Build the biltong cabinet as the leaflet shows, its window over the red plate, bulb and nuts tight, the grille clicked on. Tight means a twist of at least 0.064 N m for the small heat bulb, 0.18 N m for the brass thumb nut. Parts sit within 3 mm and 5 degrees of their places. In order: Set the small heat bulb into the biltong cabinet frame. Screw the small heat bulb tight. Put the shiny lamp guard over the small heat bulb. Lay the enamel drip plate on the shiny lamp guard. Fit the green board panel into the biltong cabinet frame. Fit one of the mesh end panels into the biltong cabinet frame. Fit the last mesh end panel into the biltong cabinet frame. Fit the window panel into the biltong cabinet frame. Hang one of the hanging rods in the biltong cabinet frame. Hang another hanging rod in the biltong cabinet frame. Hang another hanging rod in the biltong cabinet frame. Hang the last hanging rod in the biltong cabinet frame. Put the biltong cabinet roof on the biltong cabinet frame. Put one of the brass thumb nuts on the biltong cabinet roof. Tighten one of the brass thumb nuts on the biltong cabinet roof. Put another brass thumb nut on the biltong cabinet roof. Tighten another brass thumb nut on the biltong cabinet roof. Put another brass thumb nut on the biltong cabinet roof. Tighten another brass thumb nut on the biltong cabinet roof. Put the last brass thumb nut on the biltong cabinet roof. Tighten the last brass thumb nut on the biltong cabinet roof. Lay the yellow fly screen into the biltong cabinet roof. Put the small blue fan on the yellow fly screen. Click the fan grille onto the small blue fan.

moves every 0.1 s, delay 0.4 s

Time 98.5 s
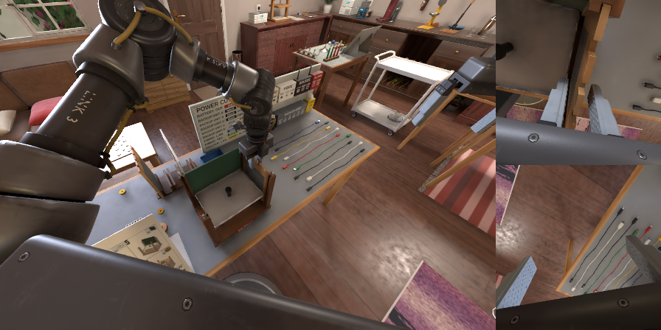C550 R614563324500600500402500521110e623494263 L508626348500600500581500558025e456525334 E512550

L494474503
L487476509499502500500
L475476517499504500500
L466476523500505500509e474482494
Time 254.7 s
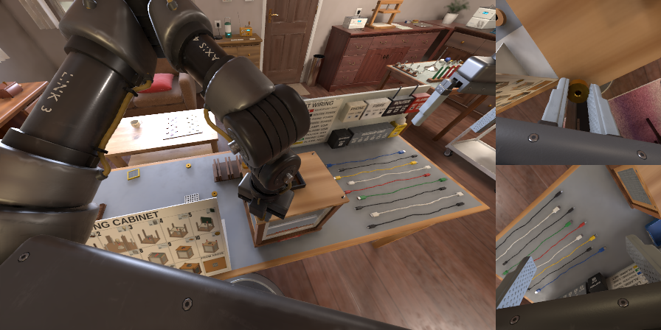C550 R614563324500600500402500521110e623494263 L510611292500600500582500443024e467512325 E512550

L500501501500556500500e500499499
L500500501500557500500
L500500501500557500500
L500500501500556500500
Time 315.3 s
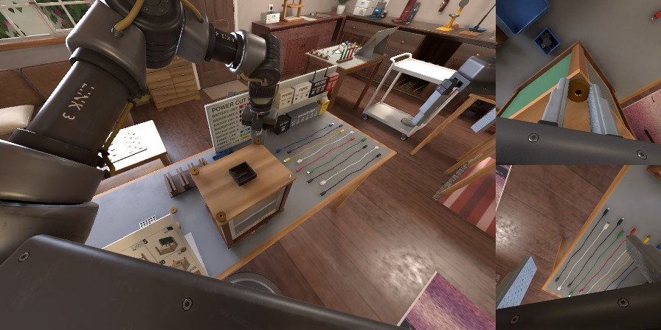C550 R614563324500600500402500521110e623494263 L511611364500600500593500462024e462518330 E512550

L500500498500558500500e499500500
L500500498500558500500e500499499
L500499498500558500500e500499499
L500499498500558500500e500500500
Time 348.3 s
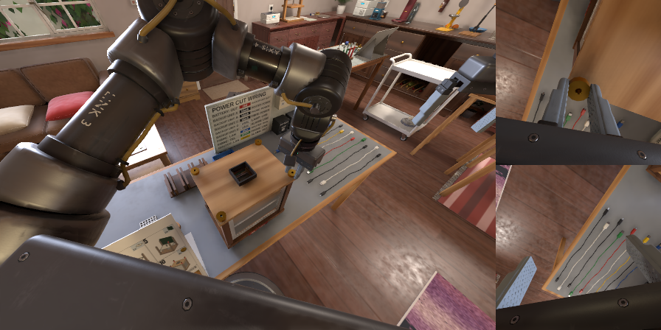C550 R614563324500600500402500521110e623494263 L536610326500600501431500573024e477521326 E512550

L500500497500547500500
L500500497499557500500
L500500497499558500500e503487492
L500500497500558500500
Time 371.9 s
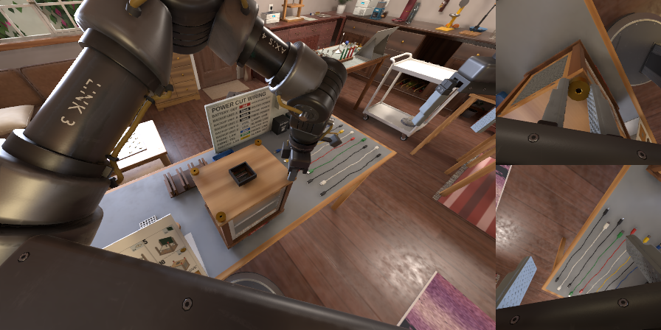C550 R614563324500600500402500521110e623494263 L536611326500600500471500404024e481509317 E512550

L499499498500550500514
L499499498500513500511
L499499498500471500500
L499499499500448500500
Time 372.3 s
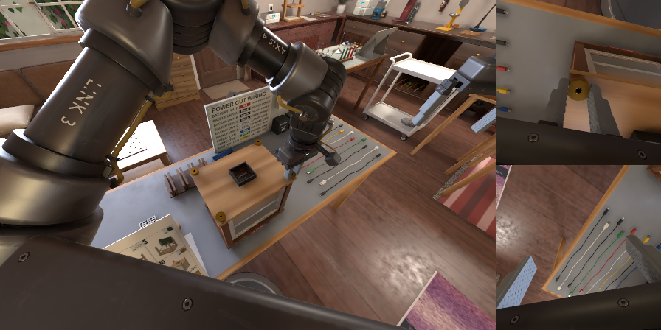C550 R614563324500600500402500521110e622494263 L536612326500600500410500457024e481509317 E512550

L499500500500443500500
L499500500500442500500
L500500500500443500500
L500500499500444500500
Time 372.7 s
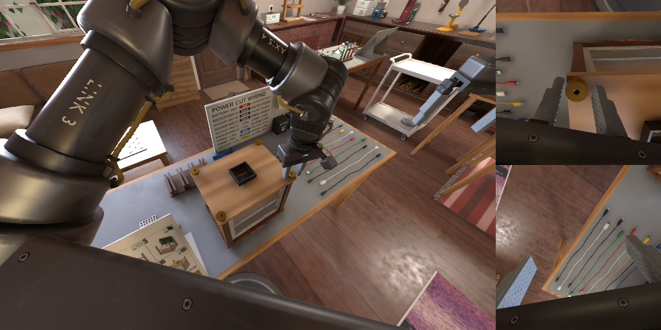C550 R614563324500600500402500521110e623494263 L536611326500600500409500459035e480510318 E512550

L500500499500443500500
L499500500500443501500
L499501500500444501500
L500501499500444500500
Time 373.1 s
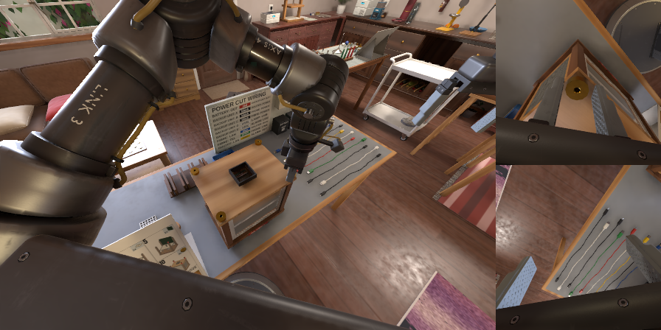C550 R614563324500600500402500521110e623494263 L536611325500600500469500405035e478515322 E512550

L501500499500444500500e499508504
L501500499501443500500e501501500
L501500499501444500500e502499499
L500500499500445500500e502497498
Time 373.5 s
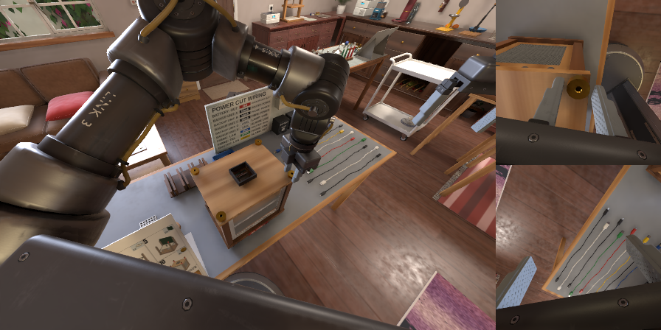C550 R614563324500600500402500521110e623494263 L536611325500600500548500412035e477521325 E512550

L500499500500444500500
L500499500500444500500e501499499
L501500500500443500500
L500500500500444500500e502498498
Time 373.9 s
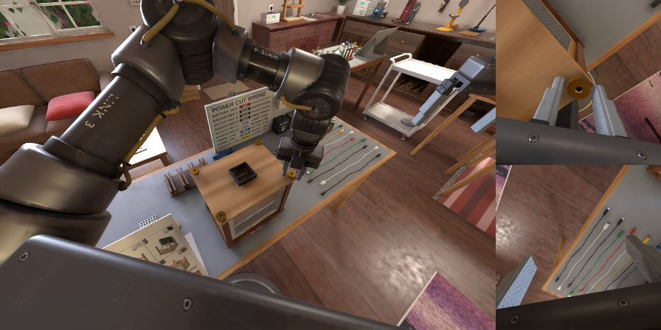C550 R614563324500600500402500521110e623494263 L536612325500600500597500475035e477523326 E512550

L500500500500447500500
L500499500500467500500
hold
L499500500500498500500
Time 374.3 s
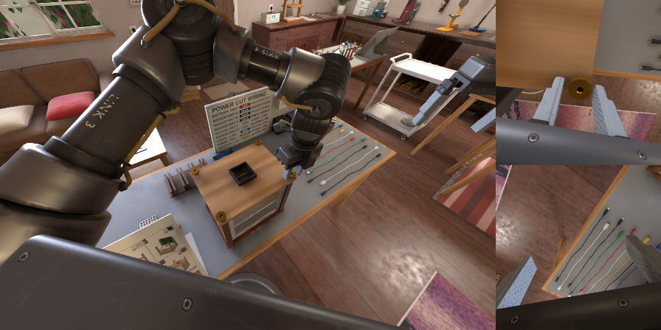C550 R614563324500600500402500521110e623494263 L536611325500600500584500554035e477523326 E512550

hold
L500500500
L500500500500504500478
L500500500500522500500e502492496
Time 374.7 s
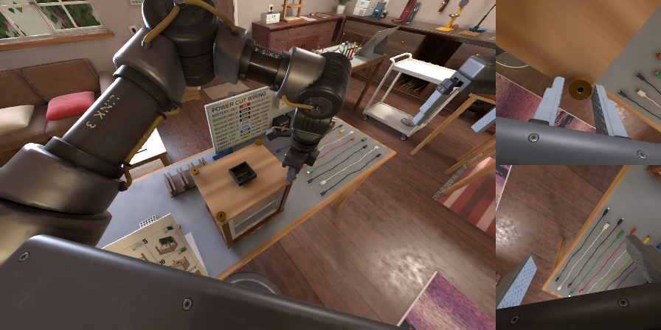C550 R614563324500600500402500521110e623494263 L536611325500600500557500582035e477523327 E512550

L500500500500542500500
L498500498500553500500
L498500498500555500500
L498500498500555501500
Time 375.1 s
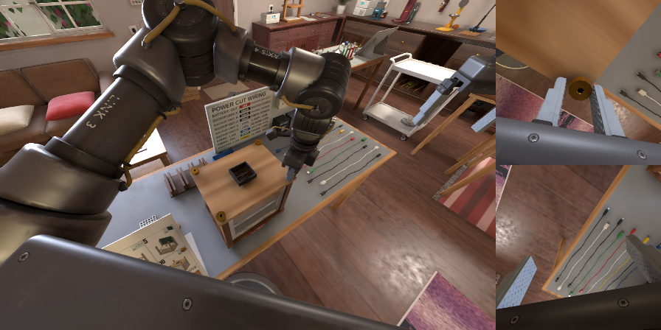C550 R614563324500600500402500521110e623494263 L536611326500600500561500579025e477524327 E512550

L498501499500556501500e503486491
L498501499500555501500
L498500499500555500500
L498500499499555500500
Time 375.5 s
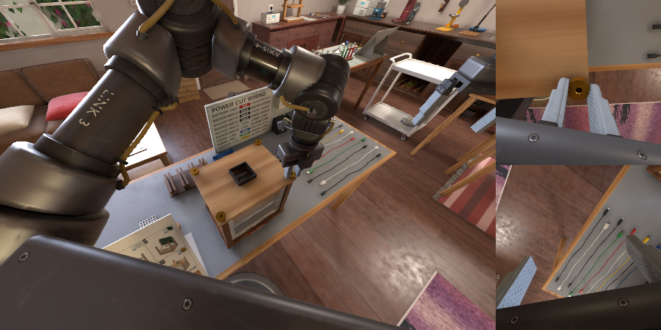C550 R614563324500600500402500521110e623494263 L536611325500600500598500518024e478519324 E512550

L500500500500496500500
L500500500
hold
hold
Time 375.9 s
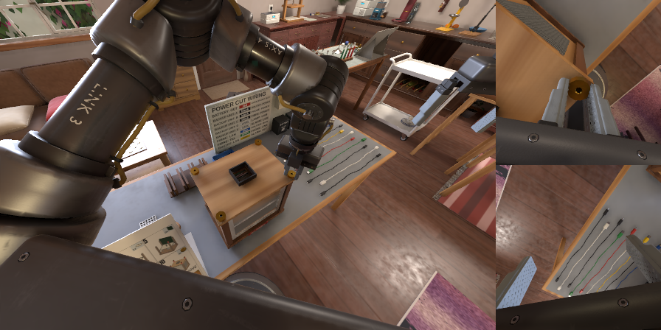C550 R614563324500600500402500521110e622494263 L536611326500600500587500451024e479514321 E512550

hold
L499500501500504500500
L499500501500509500500
L499500501500509500500
hold
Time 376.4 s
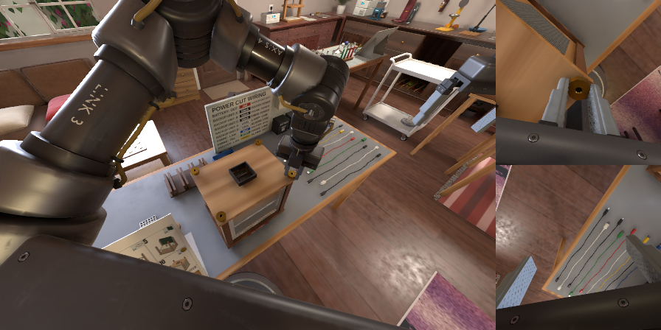C550 R614563324500600500402500521110e623494263 L536611326500600500588500453024e479515322 E512550

hold
L499500501500502500514
hold
hold
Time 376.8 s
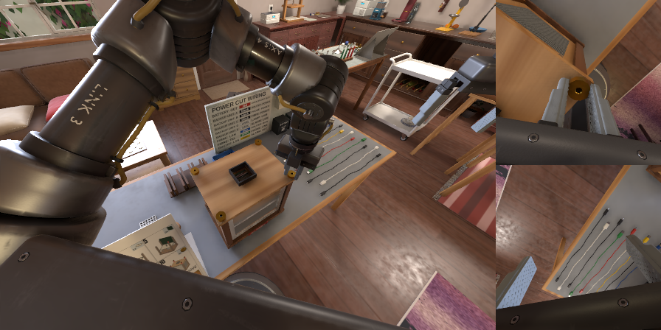C550 R614563324500600500402500521110e623494263 L536611326500600500584500446024e478514322 E512550

hold
hold
hold
hold
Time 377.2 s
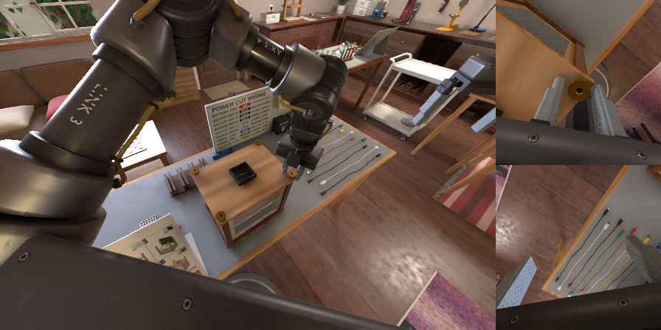C550 R614563324500600500402500521110e623494263 L536611326500600500584500445038e478514322 E512550

L499491499
L497482500
L488479503e487482496
L475481507
L458482511
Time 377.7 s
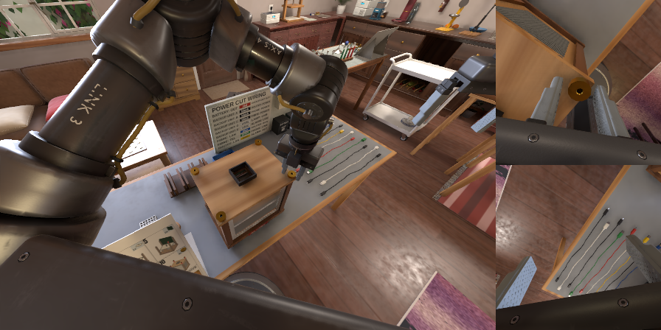C550 R614563324500600500402500521110e623494263 L536611326500600500583500445038e478514321 E512550

L445484514
L438488517
L437493518500500500476e444490505
L437498517e444494503
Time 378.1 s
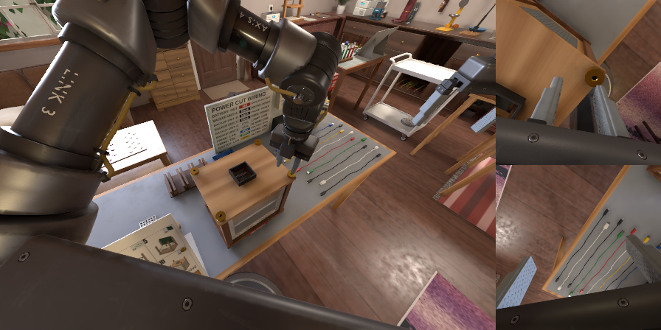C550 R614563324500600500402500521110e622494263 L529603328500600500583500444038e472508321 E512550

L438503515e446499502
L436508515e445504501
L436511515e446507499
L435515512e442518501
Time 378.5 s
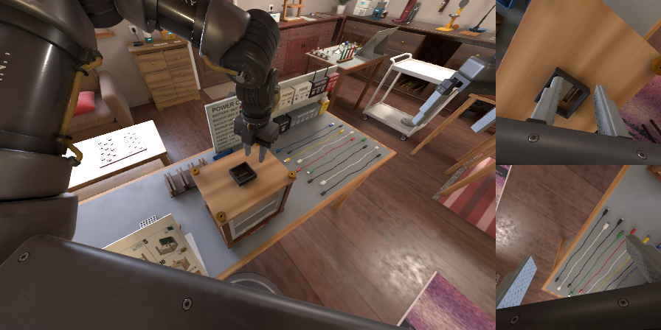C550 R614563324500600500402500521110e623494263 L503599335501600501583499444038e450503324 E512550

L435517509e441523499
L438519506e442530497
L440520505e445530493
L441523504
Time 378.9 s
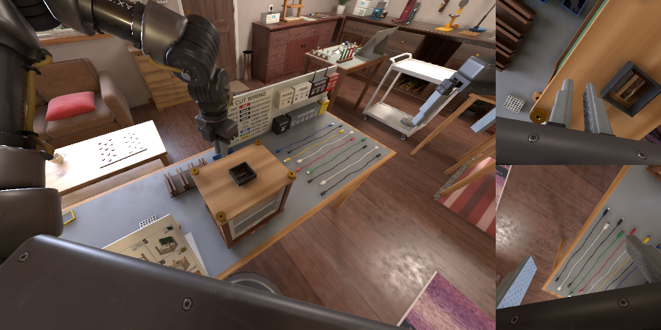C550 R614563324500600500402500521110e623494263 L477602341501600500583500444014e426503324 E512550

L440525503500501501500e450530486
L438527501500502501500e449535482
L438528499500502501500e450533477
L440528499500502501500e458527475
